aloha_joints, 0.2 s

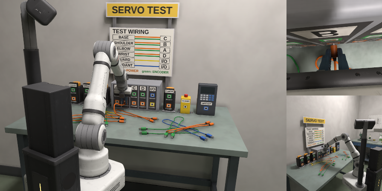R joints -21 28 97 -1 30 3, 660 225 58, 40 14 -90, 32 -95 0, 14. Torso joints 386. Base. Camera -670 -654 557, 84 47 -27, 49 -87 2
[-0.362, 0.490, 1.690, -0.024, 0.523, 0.050, 0.13, 0.386, 0.000, 0.000, 0.000]

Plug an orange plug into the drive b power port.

[-0.362, 0.506, 1.664, -0.025, 0.521, 0.051, 0.00, 0.386, 0.000, 0.000, 0.000]
